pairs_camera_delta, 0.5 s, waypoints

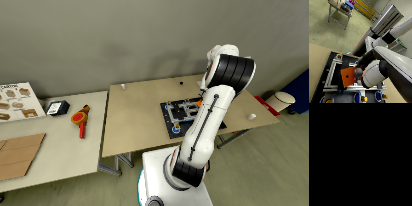R 372 -24 736, 2 63 78, -20 76 -61, 29, tips 22 42 176, 34 92 178, 8 92 177, -14 61 80, -31 59 72. Base. Camera 726, 0 -63 -78

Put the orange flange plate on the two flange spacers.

position x=-71 y=+21 z=-11 rotation rx=+0.1 ry=+11.4 rz=+15.6 grip=-15 thumb thumb_x=+2 thumb_y=+18 thumb_z=-5 index index_x=-2 index_y=-11 index_z=-3 middle middle_x=+0 middle_y=-8 middle_z=-3 ring ring_x=+0 ring_y=+0 ring_z=+0 little little_x=+1 little_y=+0 little_z=+0 | base forward=+0 left=+0 turn_left=+0.0
